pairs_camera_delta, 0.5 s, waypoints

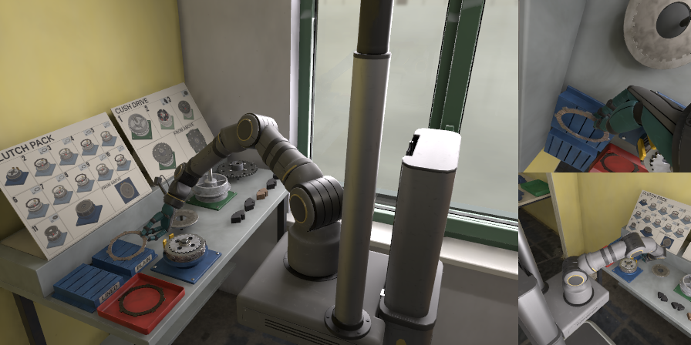R -341 185 1241, -71 50 -50, 19 81 55, 0, tips 12 32 105, 20 42 106, 6 44 106. Base. Camera 744, -2 -91 -42

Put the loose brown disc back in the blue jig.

position x=+5 y=-20 z=-5 rotation rx=-6.5 ry=-3.0 rz=+6.7 grip=+1 thumb thumb_x=+1 thumb_y=+10 thumb_z=-3 index index_x=-1 index_y=-1 index_z=-1 middle middle_x=-1 middle_y=-4 middle_z=-2 | base forward=+0 left=+0 turn_left=+0.0
